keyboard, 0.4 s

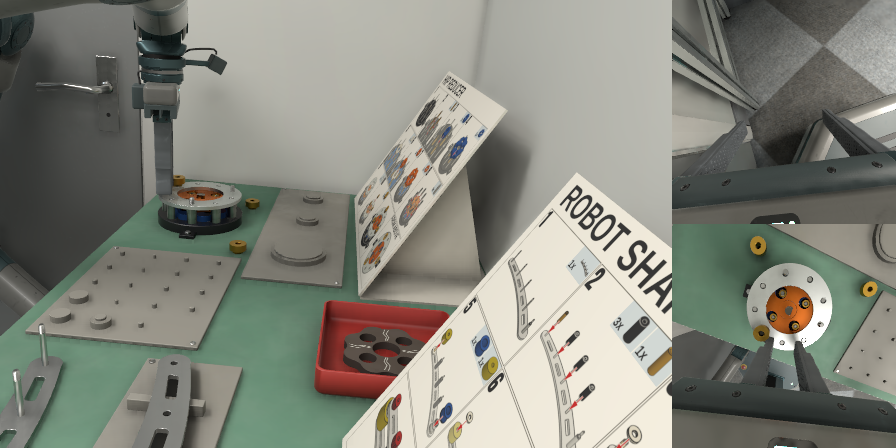R -258 303 952, 1 100 -1, 20 -1 -98, 35. L -390 920 1062, 44 89 -12, -25 -1 -97, 128. Camera 1218, 3 35 94, 100 -8 0

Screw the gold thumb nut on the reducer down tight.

R> d12 w23 L> w1
